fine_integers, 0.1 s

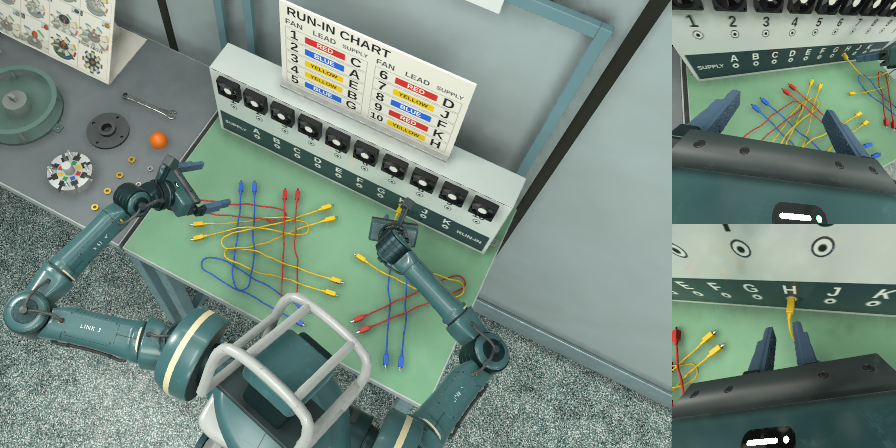R 593 10 96, 64 21 -74, 31 -95 0, 24. L 415 413 211, 75 -39 -53, -46 -89 0, 110. Base. Camera -140 -139 1593, 40 16 -90, 46 -88 4
59301,963,9578,-27945,-4401,-10862,2370,41536,41261,21059,24934,-6017,13772,11000,0,0,0

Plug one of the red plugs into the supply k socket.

57305,741,10269,-26922,-7701,-9496,2370,41569,41284,21043,24943,-6016,13772,11000,-3,-1,0
